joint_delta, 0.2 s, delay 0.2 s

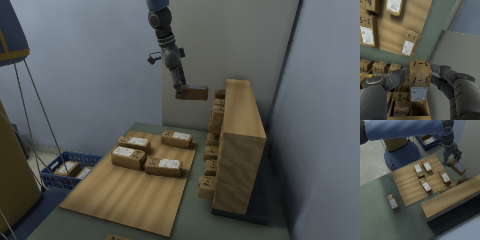R joints 88 14 -94 89 -71 -13 61, 845 139 253, 25 19 -95, -22 97 13, 46, tips 0 -35 176, 15 33 178, -15 34 178. Torso joints 851. Base. Camera 972 -593 503, -15 87 -47, 98 18 2

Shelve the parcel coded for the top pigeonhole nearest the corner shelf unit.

R506448488423515485572485t500517495i500487497m500486497 T497 B500500500
